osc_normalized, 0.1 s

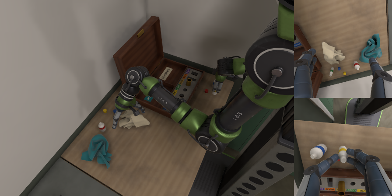R 210 -252 83, 0 0 -100, -17 99 0, 17, tips 0 -19 145, 12 16 147, -12 14 146. L 497 212 199, 0 0 -100, 42 91 0, 126, tips 0 75 145, 12 -74 147, -12 -74 147. Base. Camera 156 592 983, 32 -52 -79, -87 -49 -3

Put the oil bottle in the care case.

[0.040, 0.028, 0.057, 0.000, -0.001, 0.014, 0.97, 0.000, 0.000, 0.000, 0.000, 0.000, 0.000, 0.000, 0.000, 0.000, 0.000, 0.000, 0.000, 0.000, 0.000, 0.000, -1.00, 0.000, 0.000, 0.000, 0.000, 0.000, 0.000, 0.000, 0.000, 0.000, 0.000, 0.000, 0.000]
